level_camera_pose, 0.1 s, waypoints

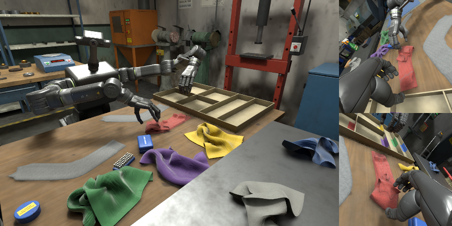R -105 415 834, 20 98 3, 96 -20 18, 57, tips 15 12 124, 21 83 125, 4 85 125, -13 84 122, -27 82 111. L 78 340 1023, -7 99 -12, 48 14 86, 44, tips 15 -17 125, 21 -76 125, 4 -77 125, -12 -77 122, -28 -79 109. Base. Camera 1272, -1 42 91, 100 2 0
R474604458520598503596480518057t500500500i500500500m500500500r500500500l500500500 L519585506493599488548514586044t500500500i500500500m500500500r500500500l500500500 B500500500

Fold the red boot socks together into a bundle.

R474609458523597504596476515051t500503500i500496500m500495500r500495500l499504498 Ll500501500
